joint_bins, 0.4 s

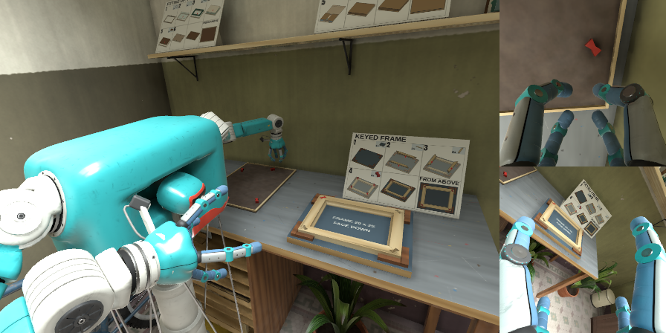R joints 26 55 -11 140 98 -48 71, 329 -109 356, 19 95 -24, 98 -17 7, 126, tips 0 -73 123, 72 0 123, 0 72 123, -72 0 123. L joints -46 58 55 69 -116 85 80, -12 830 98, -2 15 -99, -73 68 11, 36, tips 0 25 123, 25 0 123, 0 -25 123, -25 0 123. Torso joints 542. Base. Camera 568 -379 620, -50 78 -39, 86 51 -8

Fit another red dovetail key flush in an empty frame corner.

128 128 128 128 128 128 128 255 128 128 128 128 128 128 128 128 128 128 128 128 157 148 110 42 139 126 75 72 128 128 128 128 128 128 128 128 128 128 128 128 128 128 128 128
